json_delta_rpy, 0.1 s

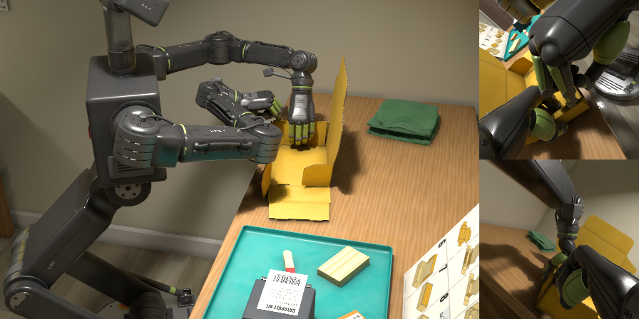R 438 155 924, 58 3 -81, 81 -13 57, 0, tips 21 44 80, 17 50 125, 6 44 75, -10 40 67, -23 39 60. L 489 137 867, 2 17 -98, 27 95 17, 17, tips 15 -31 124, 21 -62 125, 4 -62 125, -12 -61 122, -28 -60 109. Base. Camera 67 -1422 1732, 14 85 -50, 98 -17 -2

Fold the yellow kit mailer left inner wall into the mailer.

{"left": {"position": {"x": 0.3, "y": 0.7, "z": 0.2}, "grip": 0.02}}
